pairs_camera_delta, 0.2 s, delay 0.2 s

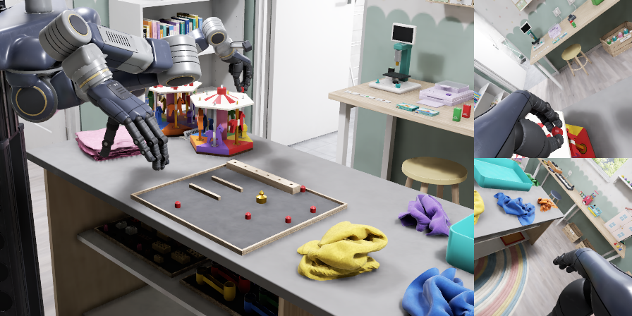R -184 -5 1224, -1 94 35, 93 13 -34, 96, tips 15 -12 123, 21 106 124, 4 106 125, -13 107 122, -28 104 102. L 15 -231 2248, 2 91 42, -58 35 -74, 8, tips 15 -36 125, 24 -58 126, 7 -59 126, -10 -42 58, -22 -41 52. Base. Camera 816, 2 -94 -35

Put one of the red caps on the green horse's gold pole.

R: position x=+0 y=+0 z=+0 thumb thumb_x=+0 thumb_y=+0 thumb_z=+0 | L: position x=-25 y=-42 z=+86 rotation rx=+0.1 ry=-0.1 rz=-0.2 grip=-8 thumb thumb_x=+1 thumb_y=-9 thumb_z=-3 index index_x=-1 index_y=+5 index_z=-1 middle middle_x=+0 middle_y=+4 middle_z=-1 ring ring_x=+0 ring_y=+0 ring_z=+0 little little_x=+0 little_y=+0 little_z=+0
